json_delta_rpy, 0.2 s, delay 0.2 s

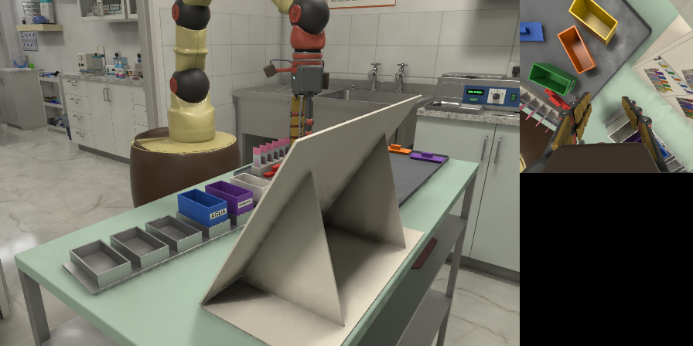R 490 -341 1000, -1 0 -100, 40 -92 0, 64. Base. Camera 654 -1190 1226, -28 90 -32, 95 30 0

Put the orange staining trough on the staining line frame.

{"arm": {"position": {"x": 22.1, "y": 33.3, "z": -3.4}, "rotation": {"roll": 0.1, "pitch": -0.1, "yaw": 7.2}}}
